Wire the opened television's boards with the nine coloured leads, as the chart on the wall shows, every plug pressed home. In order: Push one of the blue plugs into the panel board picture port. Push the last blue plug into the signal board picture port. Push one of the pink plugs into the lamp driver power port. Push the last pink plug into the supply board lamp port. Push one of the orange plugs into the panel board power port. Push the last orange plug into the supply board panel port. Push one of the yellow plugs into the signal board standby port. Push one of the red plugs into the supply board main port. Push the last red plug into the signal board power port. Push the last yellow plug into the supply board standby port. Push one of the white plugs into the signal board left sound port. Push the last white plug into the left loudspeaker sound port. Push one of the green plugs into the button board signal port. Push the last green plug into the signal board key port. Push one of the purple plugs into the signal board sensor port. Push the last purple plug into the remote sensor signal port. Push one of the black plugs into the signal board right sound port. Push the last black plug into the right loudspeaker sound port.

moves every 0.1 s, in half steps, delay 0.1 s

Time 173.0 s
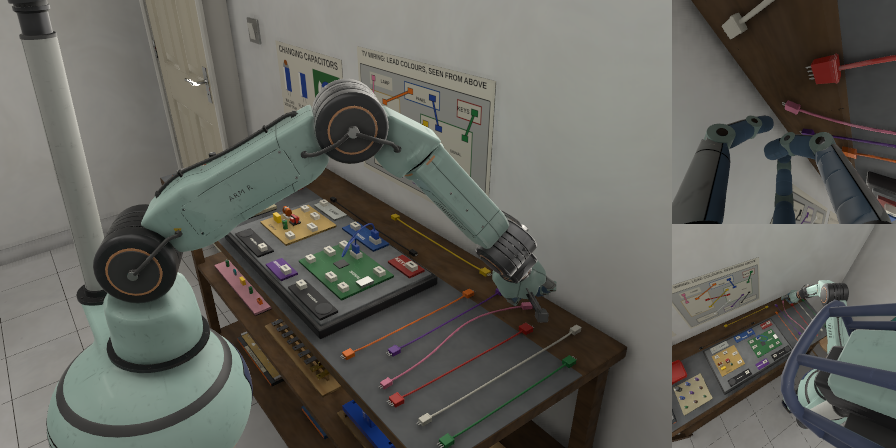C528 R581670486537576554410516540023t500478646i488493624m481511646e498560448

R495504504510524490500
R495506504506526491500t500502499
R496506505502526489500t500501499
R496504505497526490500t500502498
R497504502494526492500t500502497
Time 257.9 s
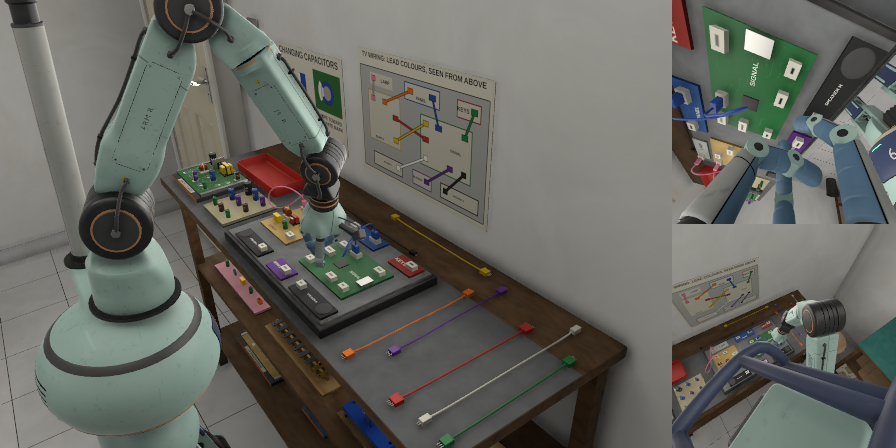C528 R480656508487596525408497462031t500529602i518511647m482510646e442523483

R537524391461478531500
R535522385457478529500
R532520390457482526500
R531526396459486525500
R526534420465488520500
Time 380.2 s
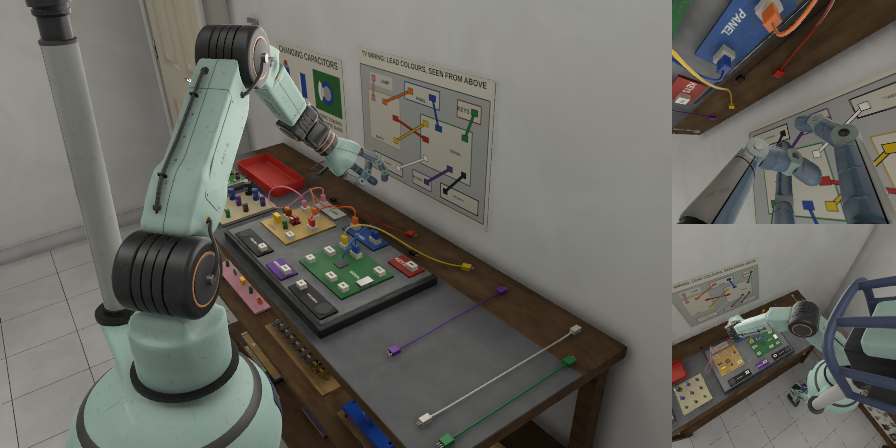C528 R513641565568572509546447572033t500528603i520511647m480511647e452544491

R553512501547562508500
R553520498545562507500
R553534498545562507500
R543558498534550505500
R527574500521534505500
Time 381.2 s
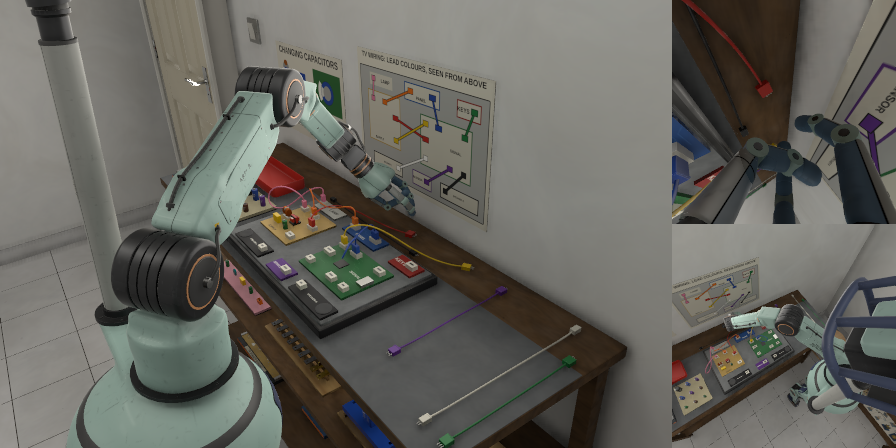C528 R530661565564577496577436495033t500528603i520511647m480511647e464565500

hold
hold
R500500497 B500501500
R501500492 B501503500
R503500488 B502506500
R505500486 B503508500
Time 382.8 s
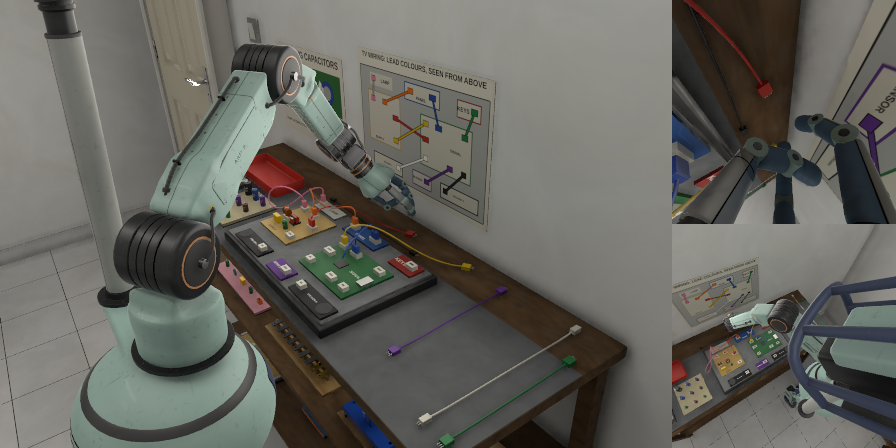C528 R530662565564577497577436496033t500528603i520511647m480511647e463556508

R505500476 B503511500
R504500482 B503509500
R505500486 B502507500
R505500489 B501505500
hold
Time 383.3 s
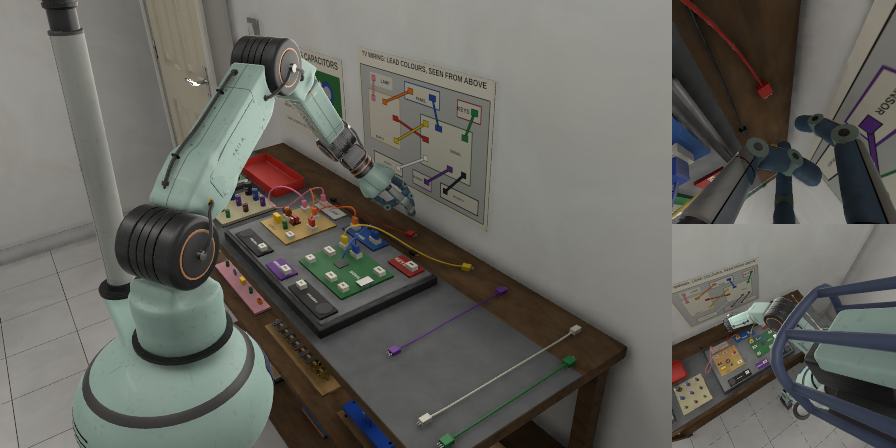C528 R530662566564577496577436496033t500528603i520511647m480511647e463553511

hold
hold
R501506509500512500500
R501512519499528498500
R501518522498540497500
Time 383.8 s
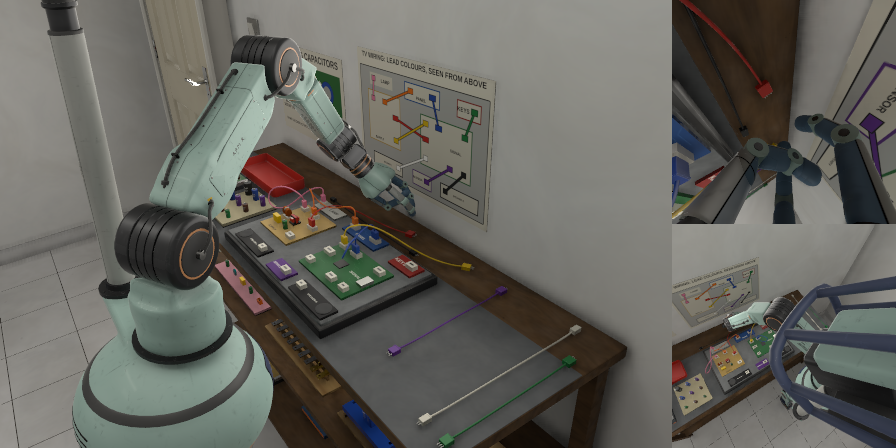C528 R530662566564577494576436493033t500528603i520511647m480511647e463554512

R501522522499548496500
R501526519499552496500
R501528514499550498500
R499526513499542498500
R500520510500530497500
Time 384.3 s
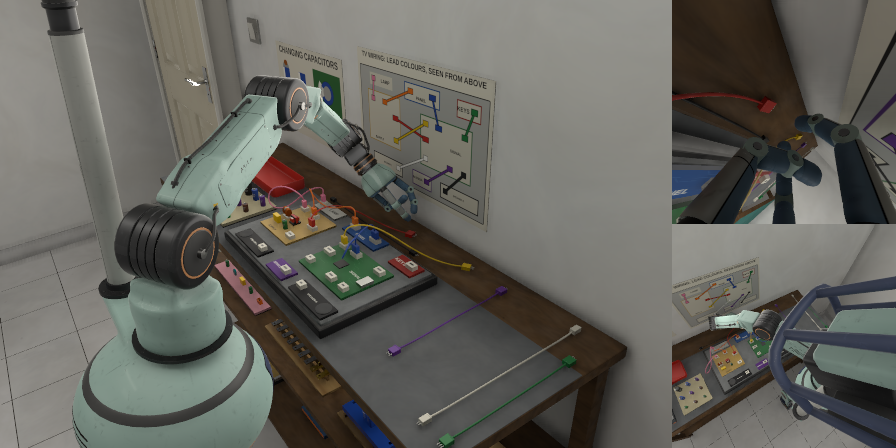C528 R530667570558575468566434465033t500528603i520511647m480512647e464577523

R501512504500516497500
hold
hold
hold
R501518502500498500500
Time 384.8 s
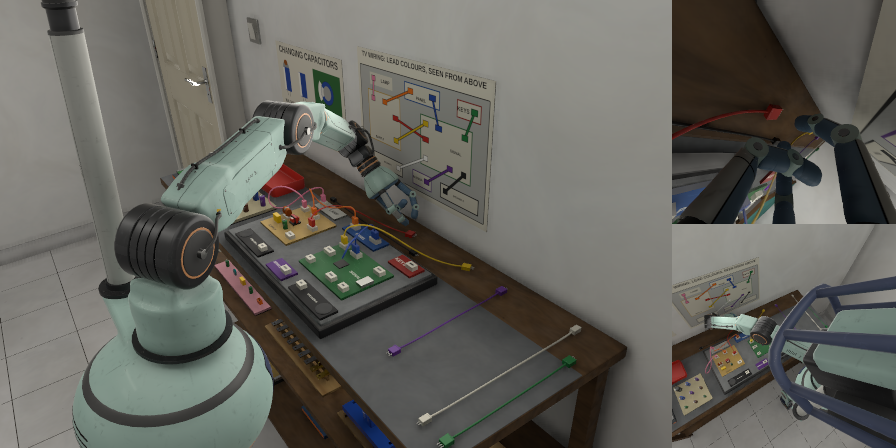C528 R530671571552574458558433453033t500528603i520511647m480512647e464588525

R501536502500496500500
R500540500
R497536500500498500500
R498528501
R500518500
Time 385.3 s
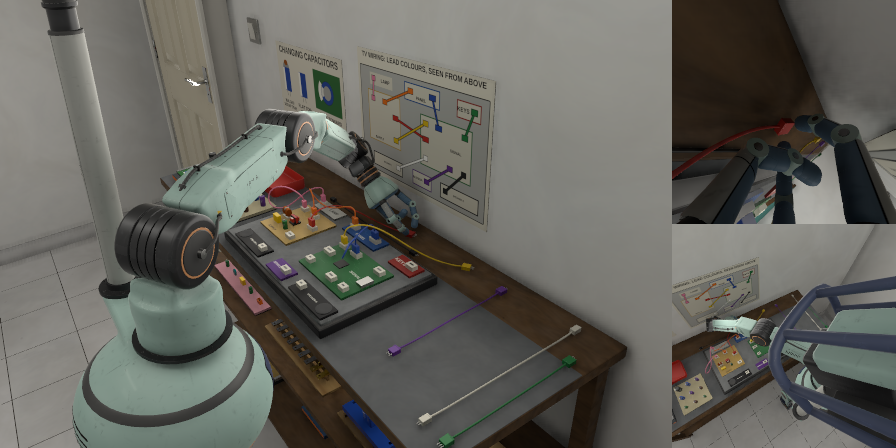C528 R529679571553574459558433454033t500528603i520511647m480511647e465593526

R500510500
hold
Rm500499500
hold
Ri493494500m507494500
Ri494495501m506495501
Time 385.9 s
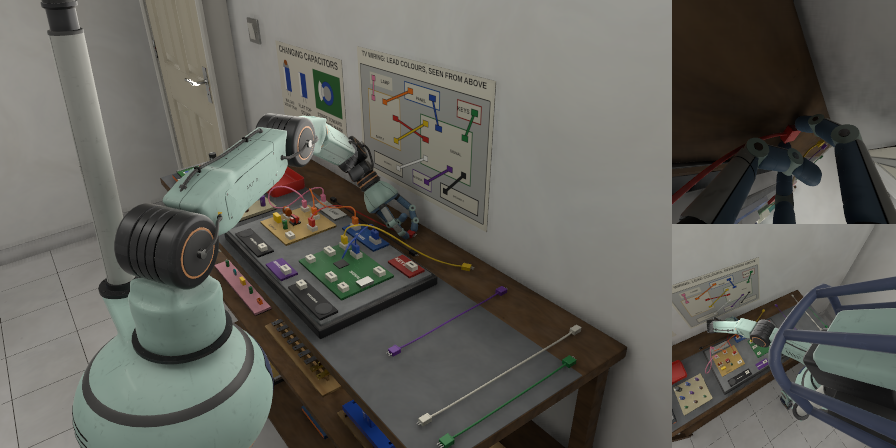C528 R529681571553574459558433454034t500528603i520512647m480512647e464595526

hold
Ri496496500m504496500
Ri497496499m503496499
Ri498496499m502496499
Ri499497499
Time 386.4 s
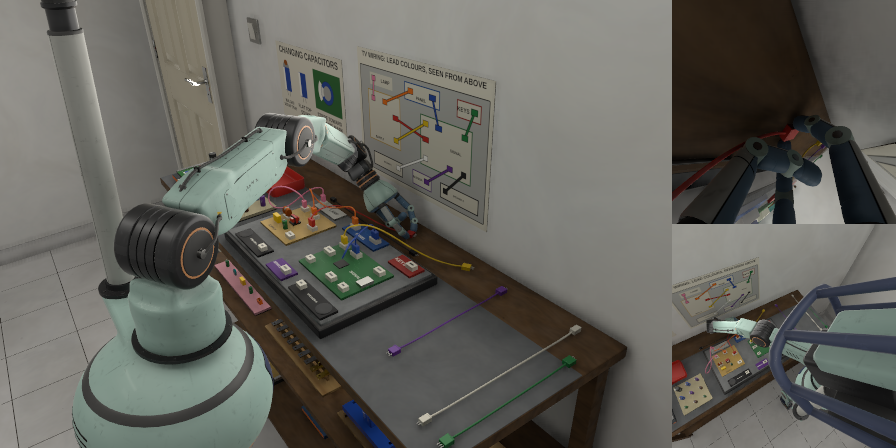C528 R529681571553574459558433454031t500528603i518511649m482511649e464595527

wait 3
R503504500
R503500500
hold
Ri498498500
Ri498498500
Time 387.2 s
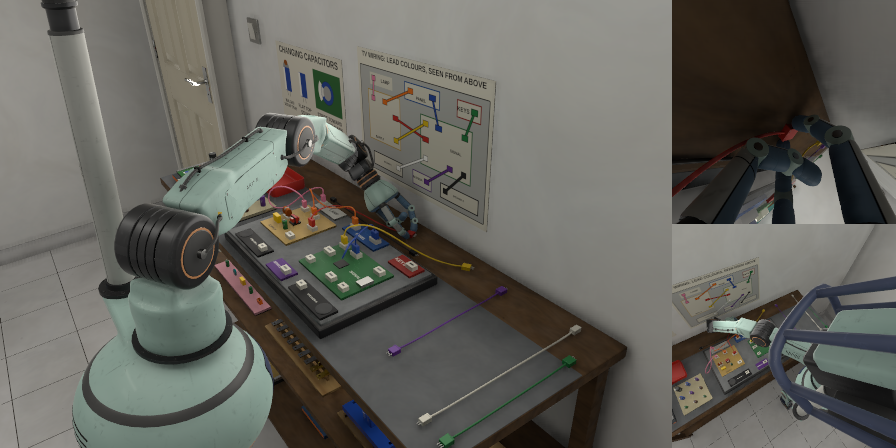C528 R530680571553574459558433454030t500528603i517509649m481510649e464595526

Ri497497500
Ri498499498m502500498
Ri485492493m515493493
hold
Ri487492494m512494495
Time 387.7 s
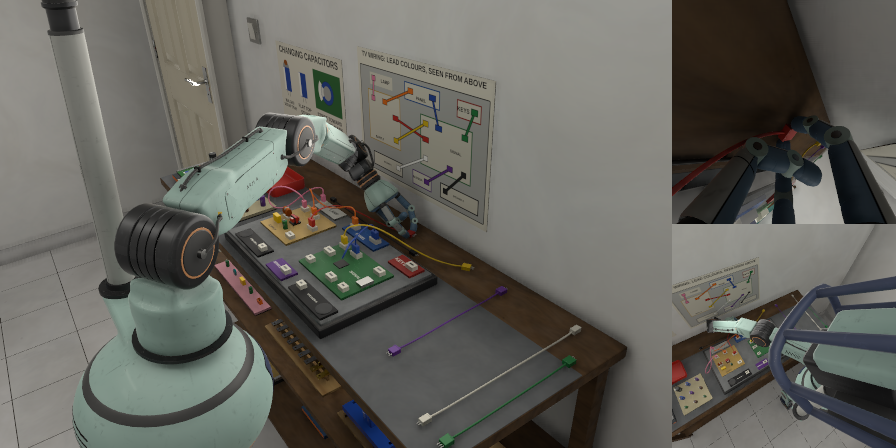C528 R530680571553574459558433454027t500528603i516509648m484508648e465595526

hold
Ri487494494m511497496
hold
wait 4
R497480500
R496456498502500503500
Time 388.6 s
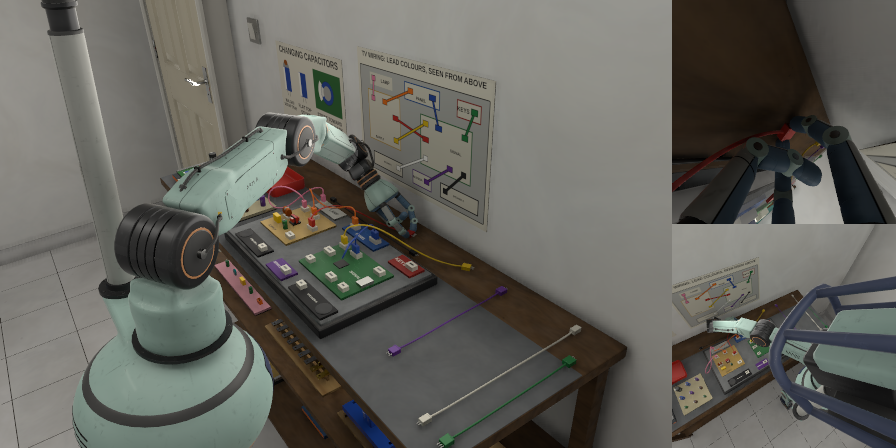C528 R530680571553574459558433454026t500528603i515508648m484507648e465595526

R495442496515504514500
R494444492529510526500
R496448491541516532500
R495452489546520536500
R492454489550524535500
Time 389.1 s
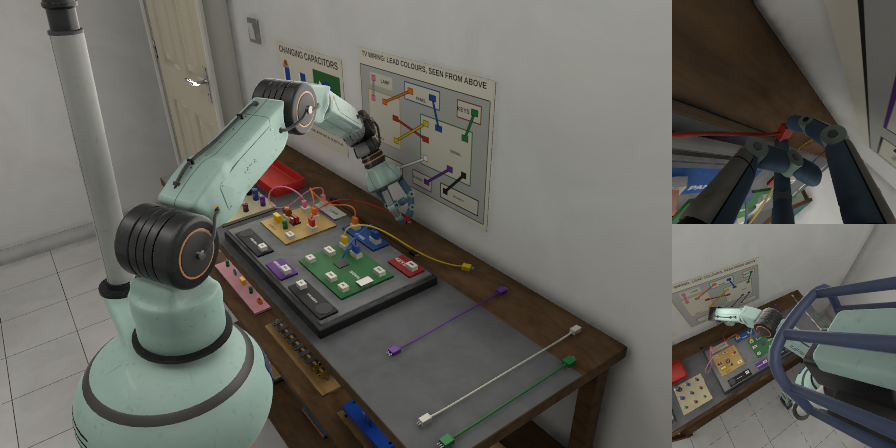C528 R528668571538588472564453439025t500528603i515504648m484506648e468573519

R492460489551526532500
R491460487554530530500
R488462487550534525500
R486464488550540521500
R485466489547542518500
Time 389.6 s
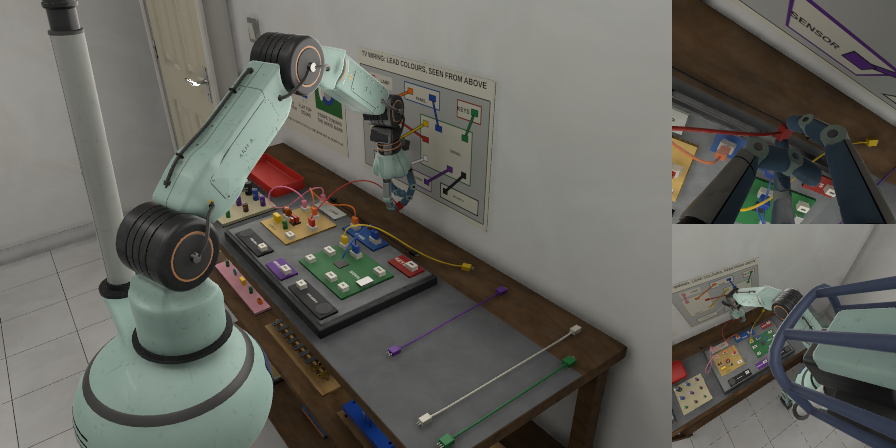C528 R524656569509599513550506414025t500528603i515504647m484506648e473550502

R481464487544546513500
R475464483542550507500
R465468479534554495500
R455472476526554488500
R458480479518540487500
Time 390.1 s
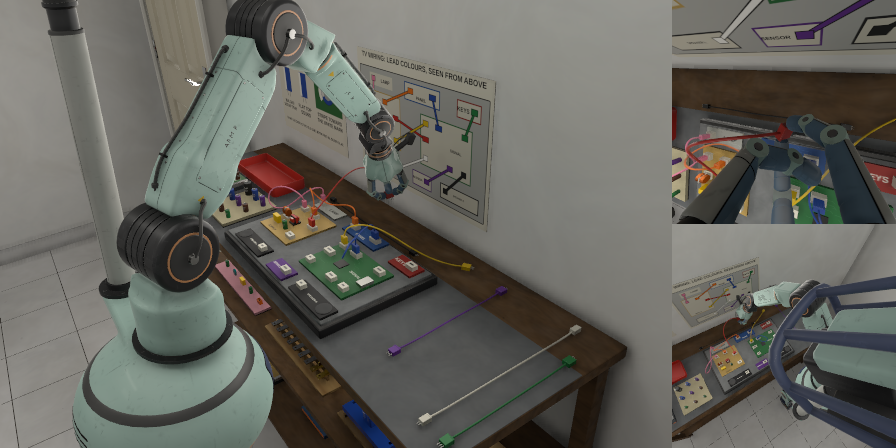C528 R518647565518587546508545411024t500528603i515503647m484506648e466533488

R471492477509528489500
R474496482509520491500
R474496484509516491500
R474496484510516490500
R460498479511526487500
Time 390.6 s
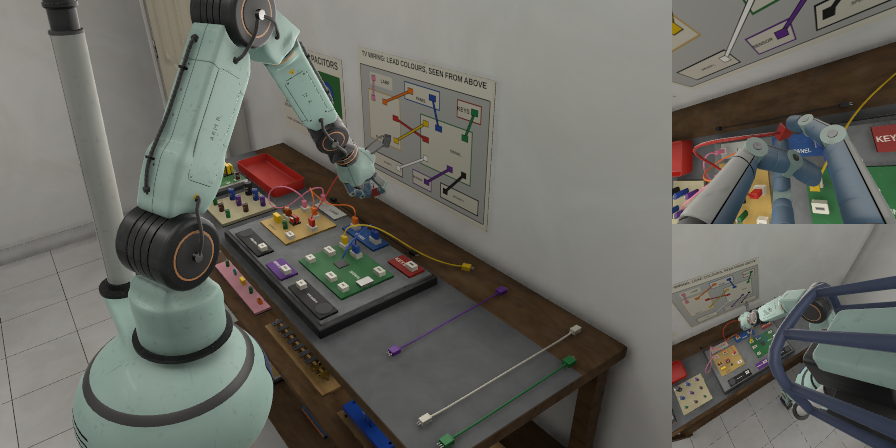C528 R510643561538579548490555417025t500528603i515503647m484506648e456526484

R445500468510538483500
R443502465505536484500
R452506468499526488500
R472506478497514492500
R491504491
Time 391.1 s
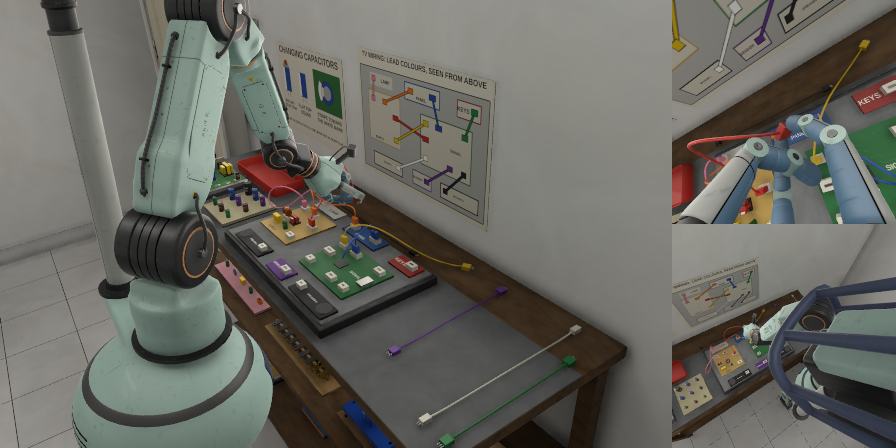C528 R498642553560569541476564426024t500528603i515503647m484506648e446524486

R499502498498502501500
hold
hold
hold
R501500502
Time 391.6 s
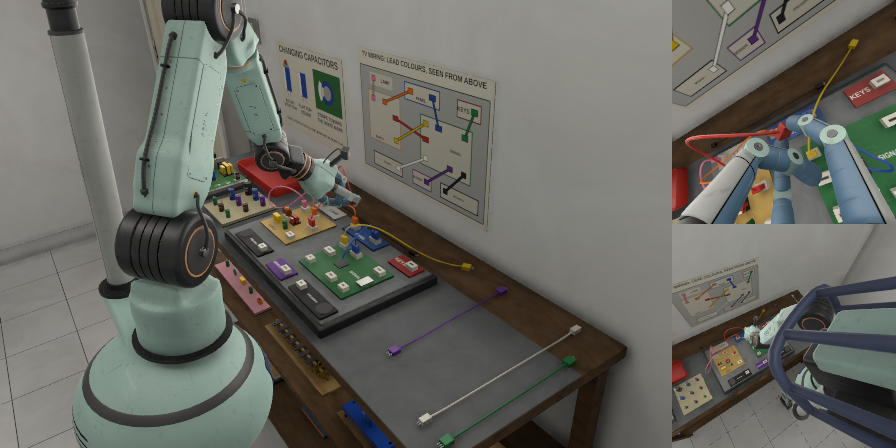C528 R496643551563569537474563427024t500528603i514503647m484506648e445524487

R499500506 B499498500
R499500508 B499496500
R497500510 B498495500
R497500512 B498493500
R496500518 B497492500
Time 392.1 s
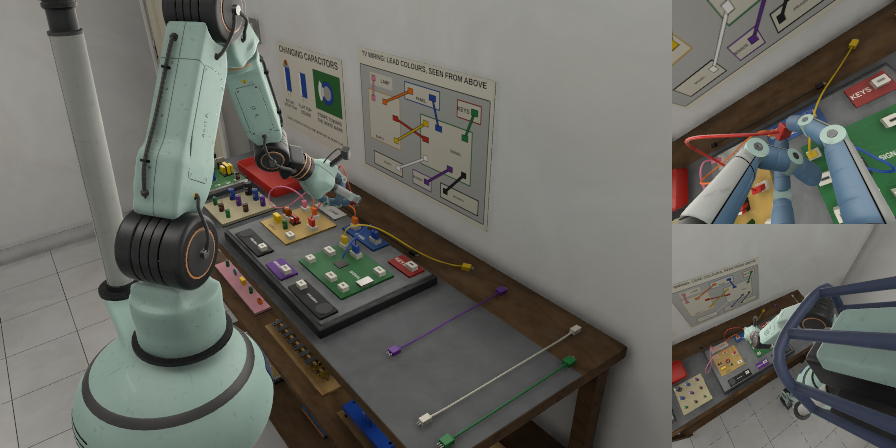C528 R496643551563569537474563427024t500528603i514503647m484506648e445524487

R497500520 B497491500
R495498521 B496489500
R493500525 B496488500
R493500525 B495487500
R494500529 B495486500
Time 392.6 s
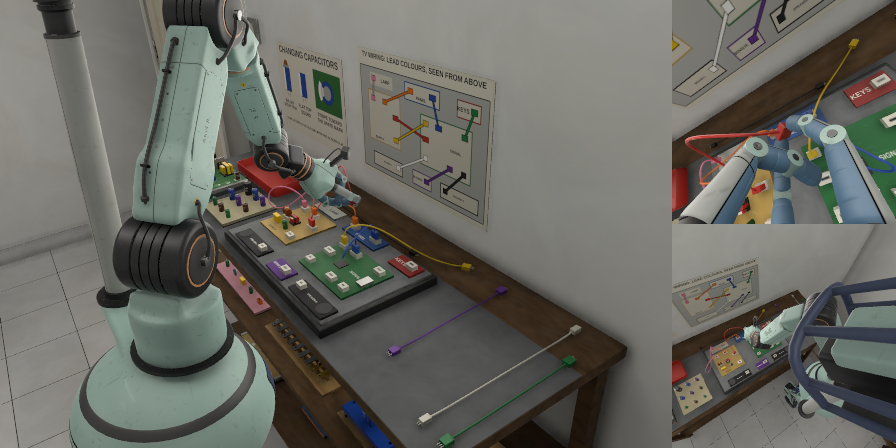C528 R496643551563569537474563427024t500528603i514503647m484506648e445526484

R494498529 B495486500
R492500530 B495485500
R492500530 B495485500
R492500530 B495485500
R493500532 B494485500
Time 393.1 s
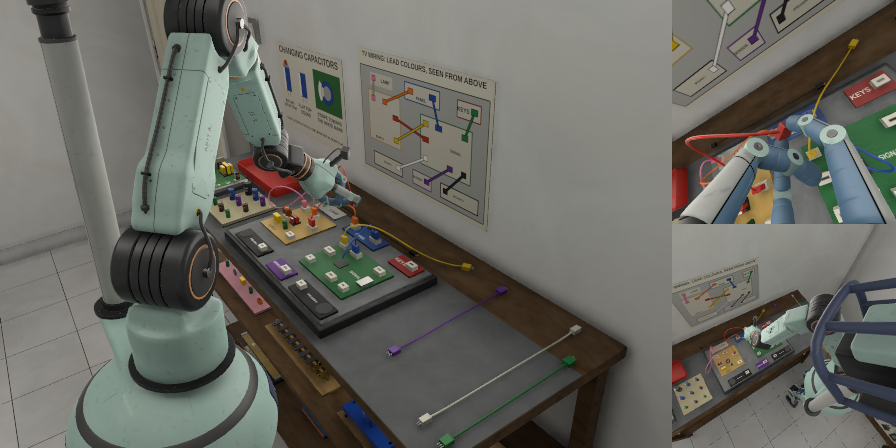C528 R496643551563569537474563427024t500528603i514503647m484506648e446528480

R495500531 B495486500
R492500530 B495486500
R493500527 B495486500
R494500526 B495487500
R495500524 B496488500
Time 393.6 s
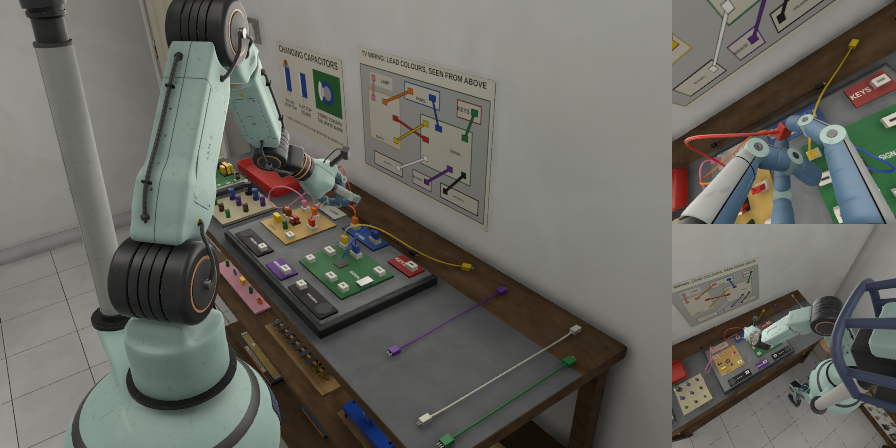C528 R496643551563569537474563427024t500528603i514503647m484506648e447531475

R494500522 B497490500
R495500521 B497491500
R496500518 B497492500
R497500512 B497493500
R499500508 B498495500
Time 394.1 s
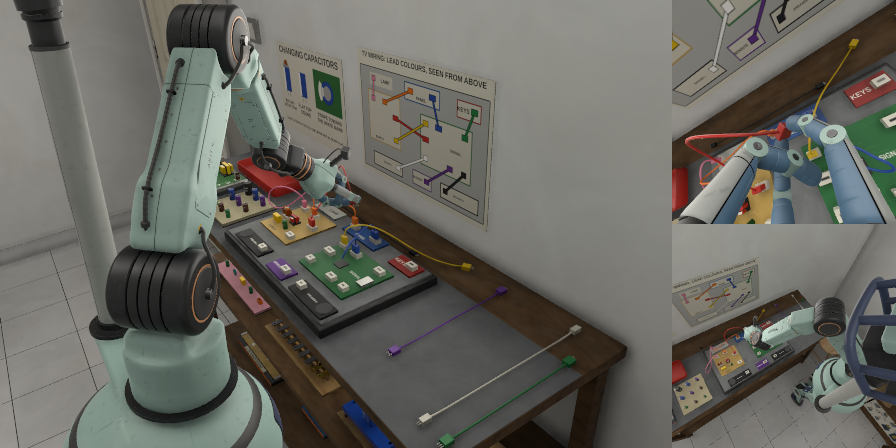C528 R496643551563569537474563427024t500528603i514503647m484506648e448533473

R499500508 B499497500
hold
hold
hold
hold
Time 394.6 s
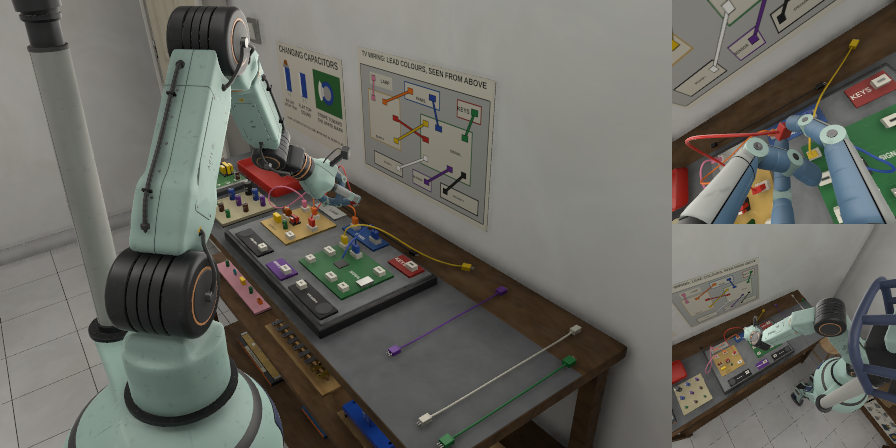C528 R496643551563569537474563427024t500528603i514503647m484506648e448534472

hold
R490506490505508504500
R479514478513516508500
R474522472521522512500
R473528470528528514500
R473536470532534517500
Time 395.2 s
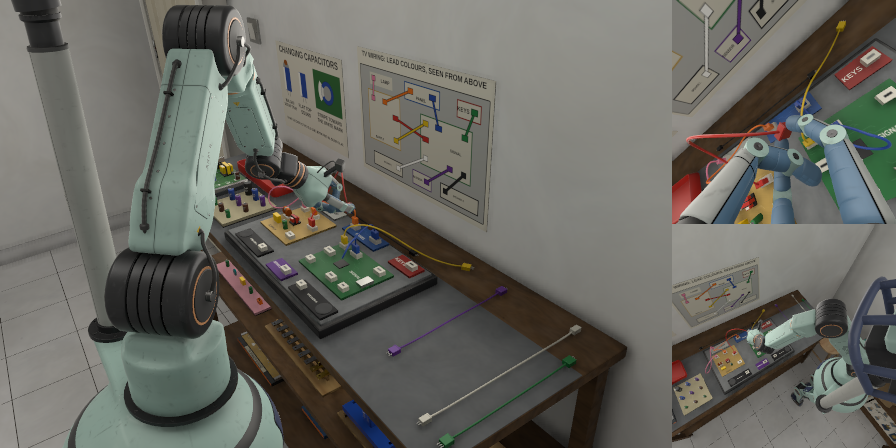C528 R492646547563569537463567436024t500528603i514503647m484506648e447533472

R474540474533538518500
R478540479530534518500
R480542480527530517500
R488540484517520513500
R493536490507510507500
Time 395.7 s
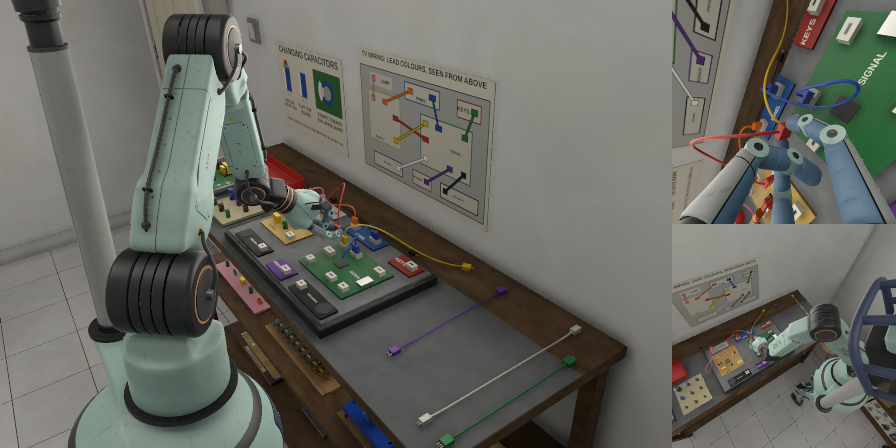C528 R485657540563568537436573475024t500528603i514503647m484506648e444537476

R495522496
hold
R500500500498500501500
hold
hold
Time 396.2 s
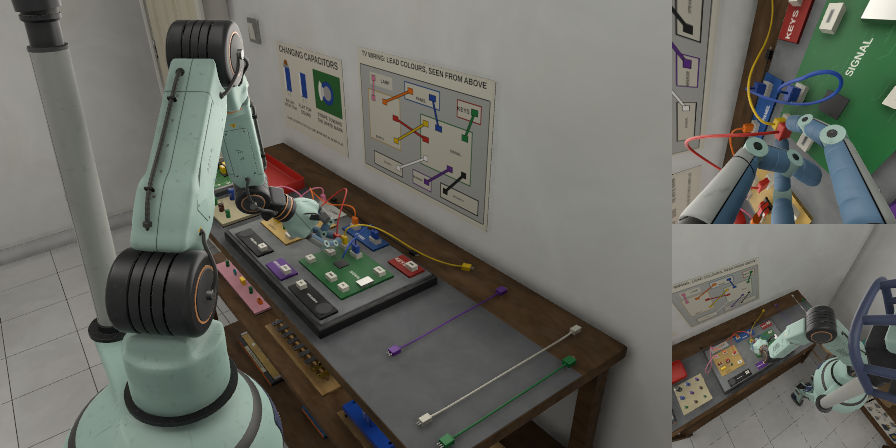C528 R484661539563569536434571478024t500528603i514503647m484506648e444539479

R490502497500502500500
R480504492
R474504492502502499500
R478502494
R488502497
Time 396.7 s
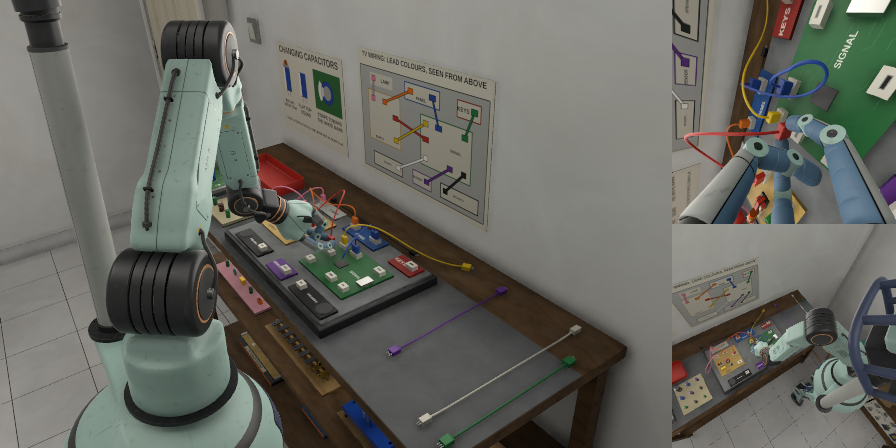C528 R480662537563569535434572479024t500528603i514503647m484506648e442540479

hold
hold
R500500500
hold
R497502500500502500500
R497504500
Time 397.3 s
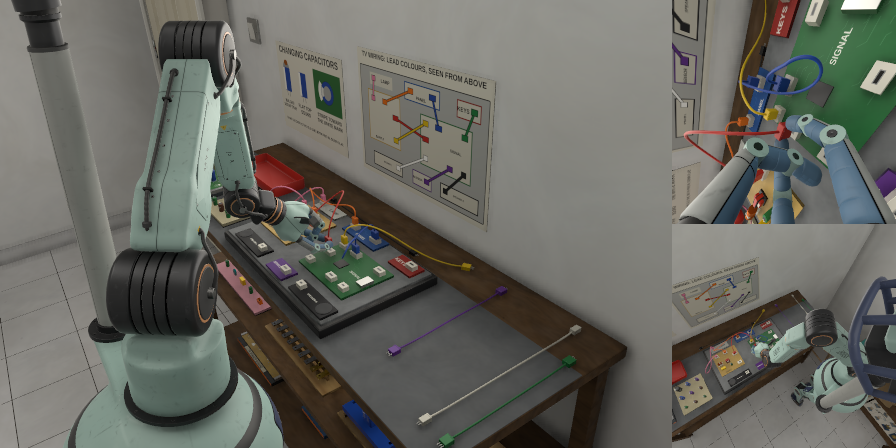C528 R479662537563569535434572479024t500528603i514503647m484506648e441540479

R498506504
R500508507
R503508508
R502506506
R501506504
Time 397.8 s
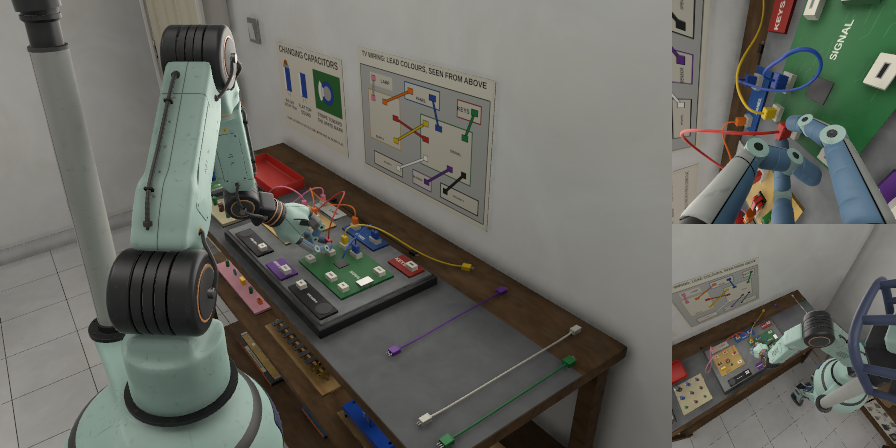C528 R479664539564569535433572480024t500528603i514503647m484506648e441541481

R501506504
R501508502
R499508498
R499506498
R499506498t500500498
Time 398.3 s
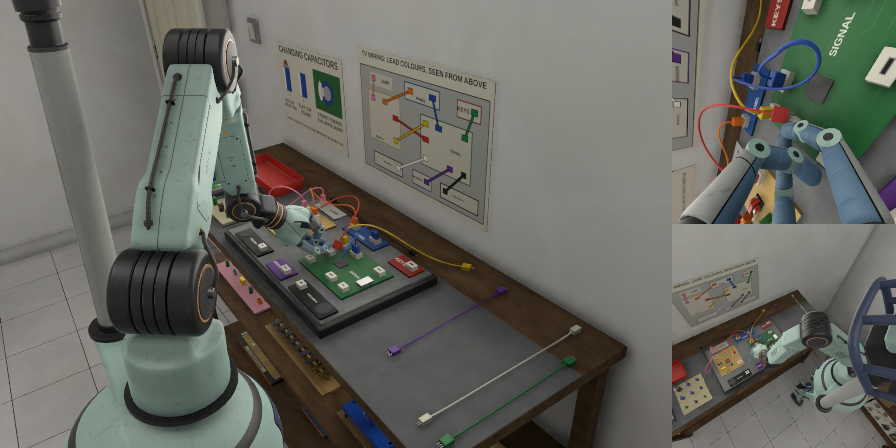C528 R479666539564569535433572480013t500528603i505502644m492505645e441543482

Rt500500497
hold
hold
hold
Rt500500501
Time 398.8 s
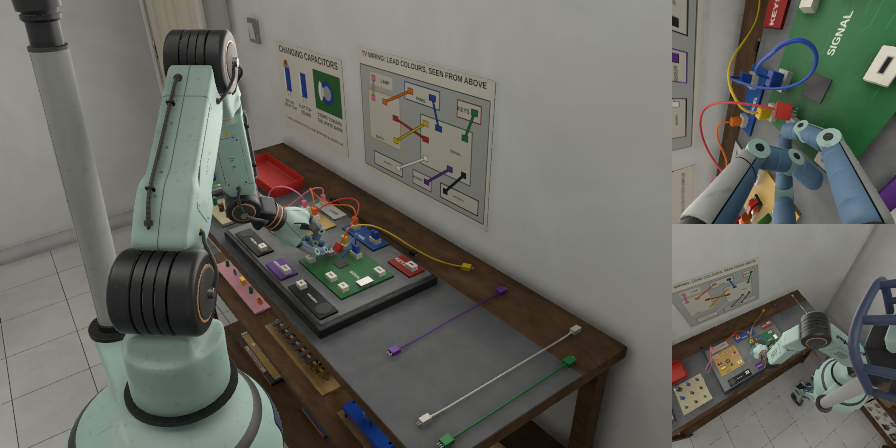C528 R479666539564569535433572480013t500528600i505502644m492505645e441543483

hold
Rt500500502
Rt500500502
Rt500500501
Rt500500498
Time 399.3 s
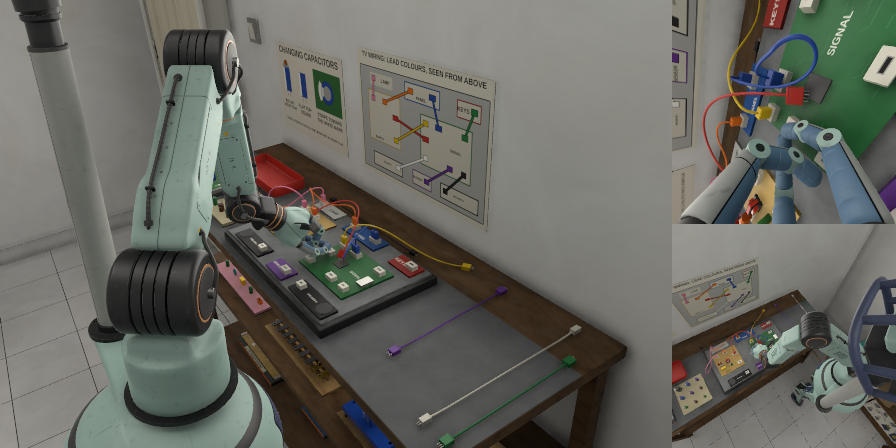C528 R479666539564569535433572480013t500528602i505502644m492505645e441543483

hold
Ri508505501m492505501
hold
Ri508506502m491505501
Rt500500501i510506503m492504502
Ri508505502
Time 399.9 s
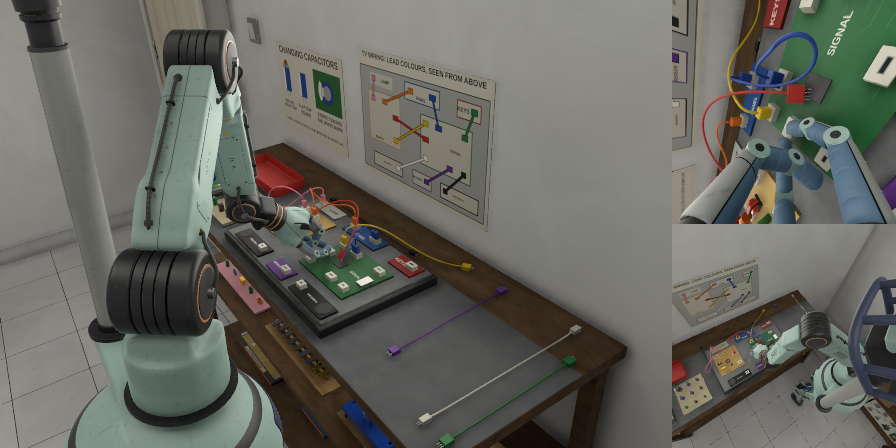C528 R479666539564569535433572480023t500528600i512506645m486509645e441543483

Rt500500502
Rt500500502i508506502
Ri509508502
Ri505504501
Ri499499500
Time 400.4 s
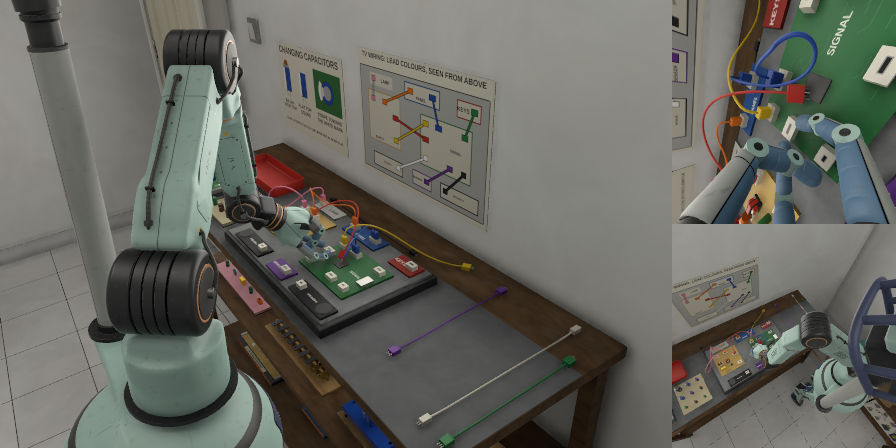C528 R479666539564569535433572480035t500528602i522513647m481511647e441543483

Ri496497499
Ri496497499
hold
R502492499499500498500
R504478499
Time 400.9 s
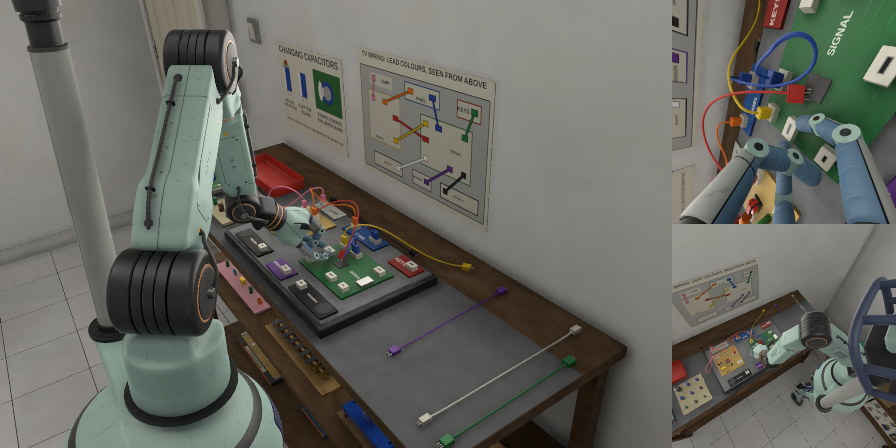C528 R479666539564569535433572480034t500528603i520512647m480511647e441543483

R504472499494500495500
R504478499484500492500
R506486501473498493500
R507490503466498495500
R508490501464500499500
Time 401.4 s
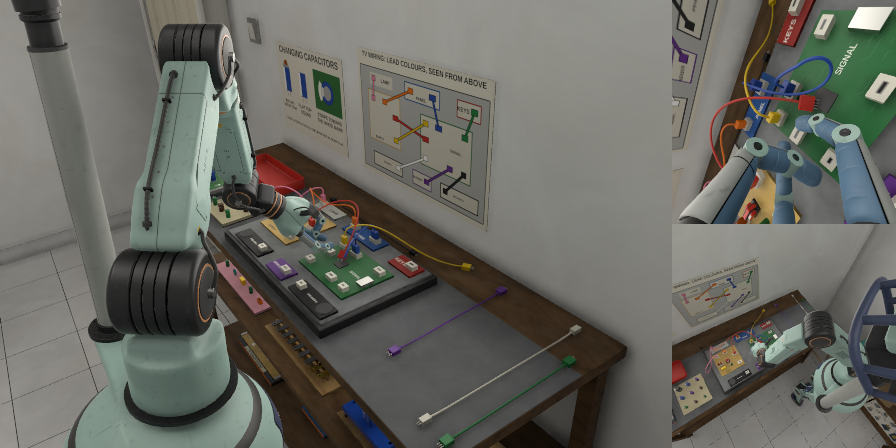C528 R481661538567570525438571468034t500528602i520512647m480511647e440541480

R508490501464500501500
R509492499464498509500
R510492497465498516500
R512492499468498521500
R513494501470496527500
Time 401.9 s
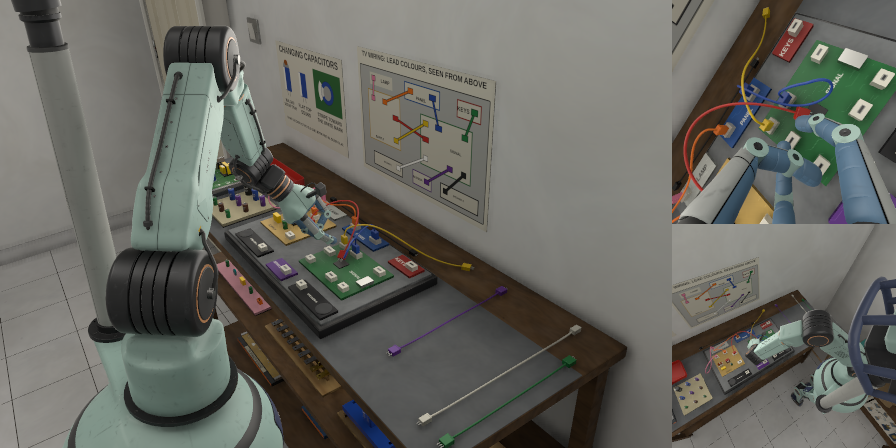C528 R483658537561579501434552446034t500528602i520512647m480511647e442542481

R514496499473494532500
R516498498479492535500
R515500497483492537500
R513500498487492537500
R513502498492492530500
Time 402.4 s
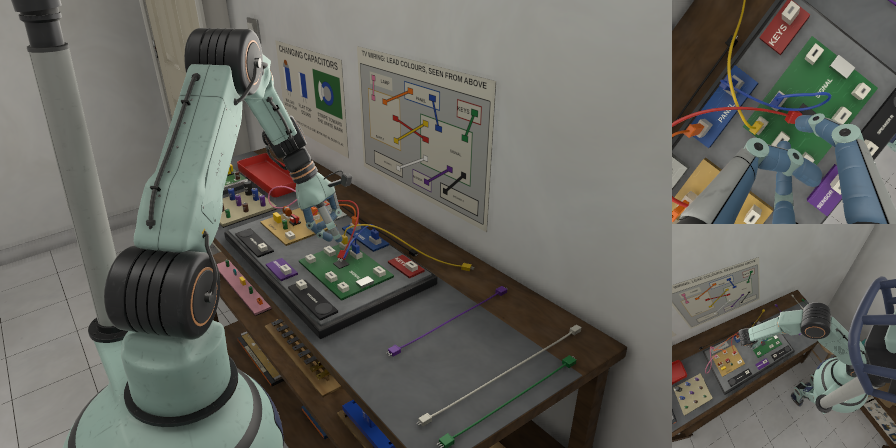C528 R486658537534593486427517434034t500528602i520512647m480511647e450544481

R513504498496494522500
R509506499499496516500
hold
hold
hold
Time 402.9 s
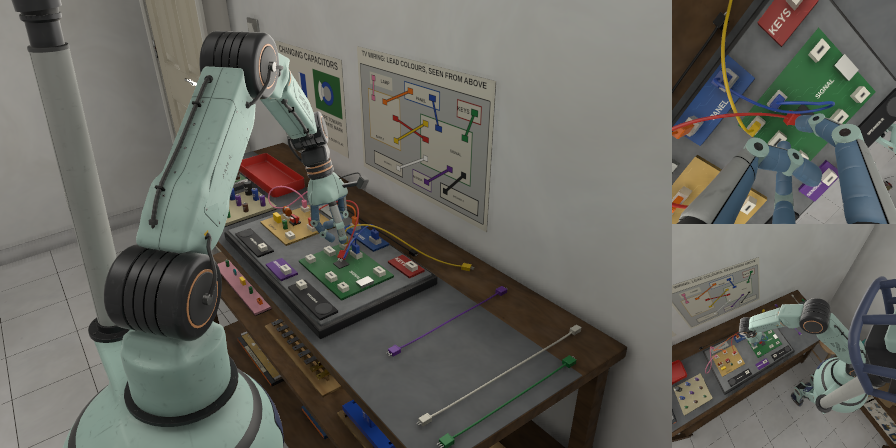C528 R488659536520597484428504431034t500528603i520512647m480511647e456545480

R495506489501498502500
R489514478501496504500
R489522478501498504500
R489528485
R495530489
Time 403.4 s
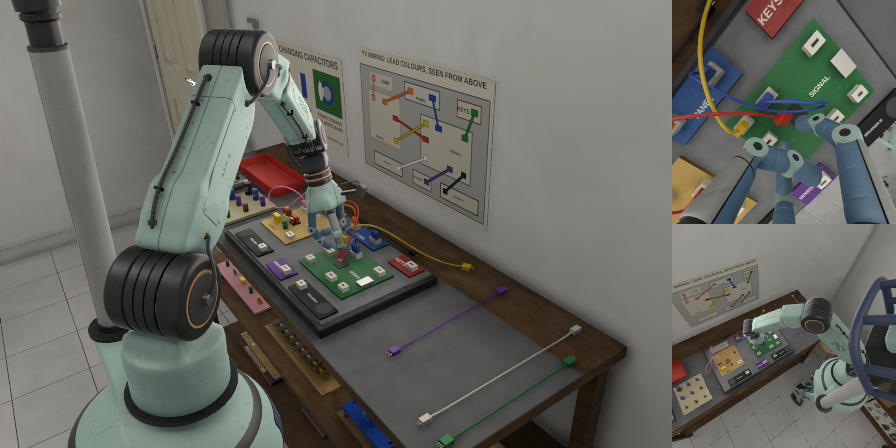C528 R486663532518597485429503430034t500528602i520512647m480511647e457544479

R500528493
R506522495
R514514499
R516506505
R515502507
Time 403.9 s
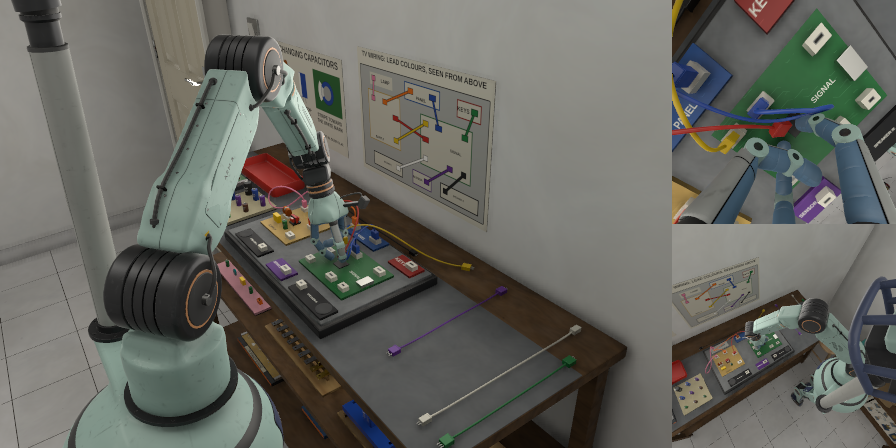C528 R487669531518597485429503430034t500528602i520512647m480511647e458547481

R514498509
R510494510
R505496506
hold
hold
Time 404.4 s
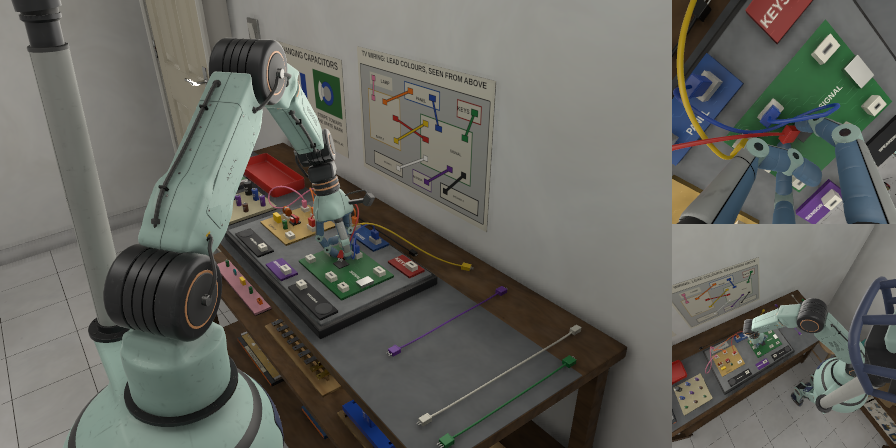C528 R490668533518597485429503430034t500528603i520512647m480511647e459548482

R501496502
R502494503
hold
hold
hold
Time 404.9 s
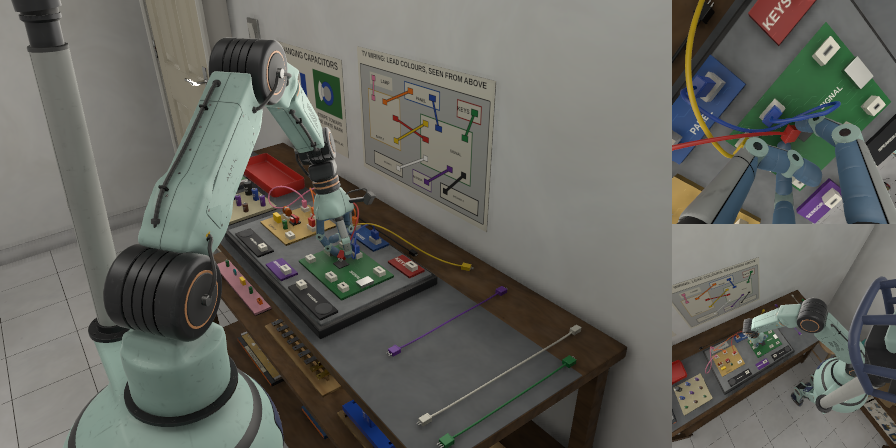C528 R490667534518597485429503430034t500528602i520512647m480511647e459548482

hold
Ri493495500m509495499
Ri486492493m514492493
Ri486492493m514492493
Ri486493493m514493493
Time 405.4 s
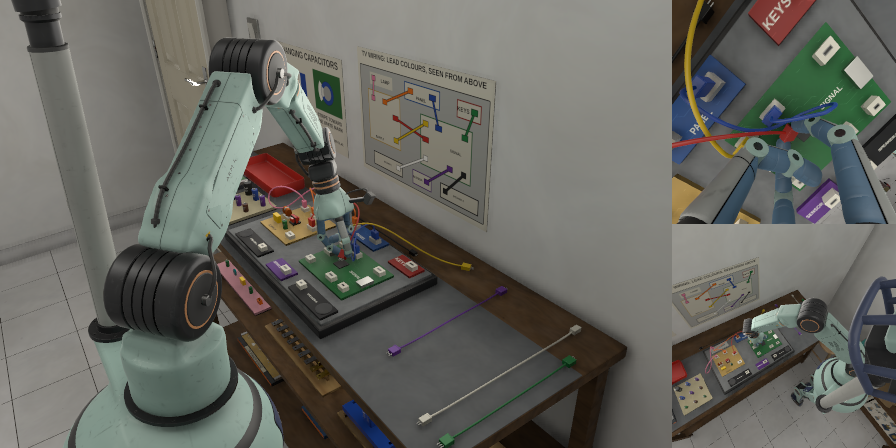C528 R490667534518597485429503430027t500528602i517509646m484508647e459548482

Ri485496492m516497492
Ri483499492m517499492
hold
hold
hold
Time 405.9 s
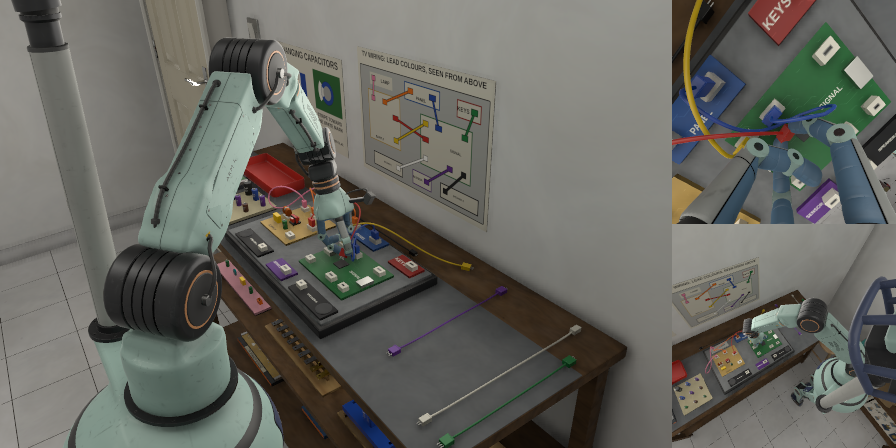C528 R490667534518597485429503430024t500528602i515506644m485504645e459548482

R492492503503500493500
R485484506504500485500
R485484506504502475500
R489492505505504466500
R494494505511504460500
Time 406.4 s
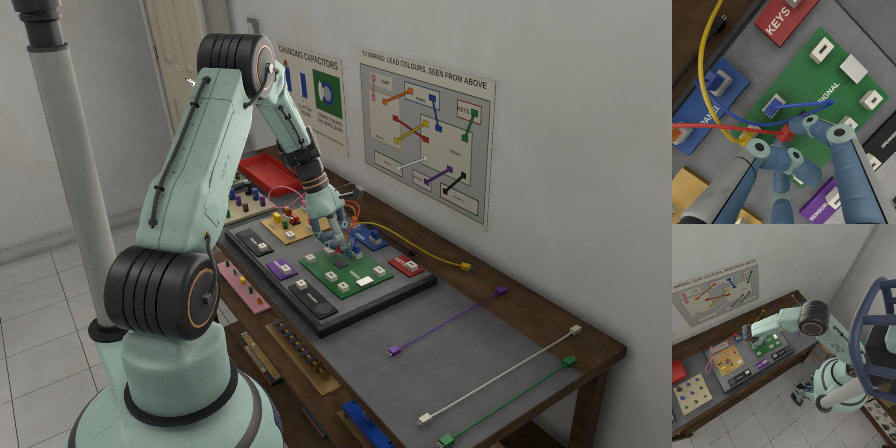C528 R488665535532594488429515431024t500528602i515506644m485504645e455546481

R495494504517502458500
R494494502522500462500
R494496502527500468500
R494496502531498475500
R495494504533498481500
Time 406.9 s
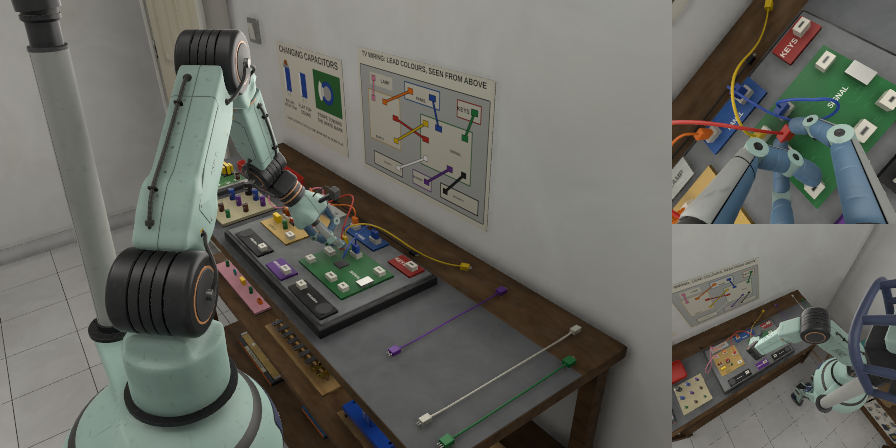C528 R487663536561579504439550439024t500528602i515506644m485504645e446544482

R495494504535498487500
R497496502537496493500
R497494502534496500500
R498494504531498505500
R497496510522498504500
